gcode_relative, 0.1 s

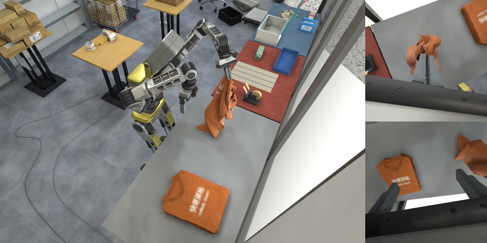R 353 -195 536, 0 0 -100, 0 100 0, 110. L 472 127 498, 43 -26 -86, -61 -79 -6, 4. Base. Camera 653 -903 1391, -25 55 -80, 90 43 1

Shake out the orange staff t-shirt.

T2 G91 G1 X-1.4 Y-2.0 Z18.0 A-1.2 B-1.8 C0.7 S6.0
